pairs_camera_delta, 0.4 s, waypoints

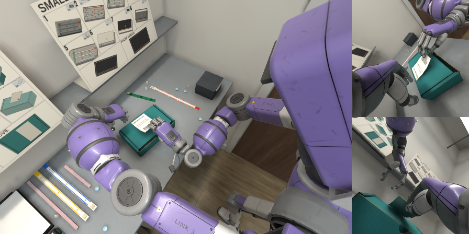R -103 40 773, -61 -28 74, -37 -73 -58, 0, tips 16 40 124, 21 53 124, 4 51 125, -13 49 121. L -237 30 745, -15 43 89, -67 62 -41, 39, tips 15 -20 125, 21 -74 125, 4 -74 126, -12 -75 121. Base. Camera 1620, 0 -56 -83

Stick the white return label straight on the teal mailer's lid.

R: position x=+3 y=+9 z=+7 rotation rx=+0.0 ry=+0.1 rz=+0.0 thumb thumb_x=+1 thumb_y=+5 thumb_z=-1 index index_x=+0 index_y=-3 index_z=-1 middle middle_x=+0 middle_y=-2 middle_z=-1 ring ring_x=+0 ring_y=+0 ring_z=+0 | L: position x=+0 y=+0 z=+0 grip=-1 thumb thumb_x=+0 thumb_y=+0 thumb_z=+0 index index_x=+0 index_y=+0 index_z=+0 middle middle_x=+0 middle_y=+0 middle_z=+0 ring ring_x=+0 ring_y=+0 ring_z=+0 | base forward=+0 left=+0 turn_left=+0.0
